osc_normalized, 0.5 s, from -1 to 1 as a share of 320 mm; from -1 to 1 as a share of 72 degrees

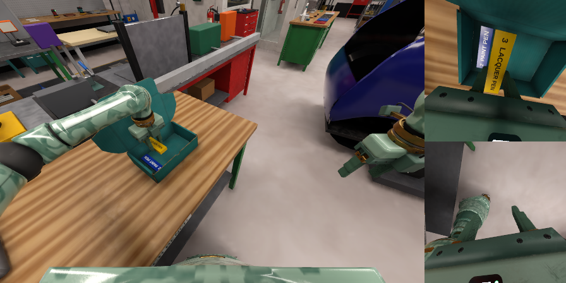R 317 -383 231, 1 -1 -100, -1 -100 1, 70. L 506 229 117, -1 0 -100, 80 -60 -1, 33. Base. Head 0 48. Camera 129 -1 561, 66 0 -75, 0 -100 0

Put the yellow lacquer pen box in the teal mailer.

[0.000, 0.000, 0.000, 0.000, 0.000, 0.000, -0.28, 0.011, -0.005, -0.002, 0.000, 0.000, 0.000, 0.51, 0.000, 0.000, 0.000, 0.000, 0.000]
